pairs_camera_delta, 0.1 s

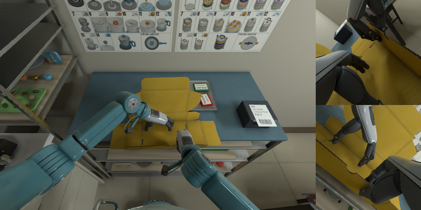R 89 164 609, 0 47 88, 1 -88 47, 0, tips 16 38 124, 21 49 125, 5 50 125. L 1 106 672, -1 56 83, -100 5 -4, 90, tips 15 5 124, 21 -99 125, 4 -100 125. Base. Head 0 52. Camera 621, 0 -62 -79

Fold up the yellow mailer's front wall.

R: position x=-1 y=+0 z=+0 rotation rx=-0.1 ry=+0.0 rz=+0.1 thumb thumb_x=+3 thumb_y=+28 thumb_z=-13 index index_x=-2 index_y=-19 index_z=-9 middle middle_x=+0 middle_y=-10 middle_z=-5 | L: position x=-1 y=+1 z=+1 rotation rx=+0.0 ry=-0.3 rz=-0.4 thumb thumb_x=+0 thumb_y=+0 thumb_z=+0 index index_x=+0 index_y=+0 index_z=+0 middle middle_x=+0 middle_y=+0 middle_z=+0 | head pan=+0.1 tilt=+0.0
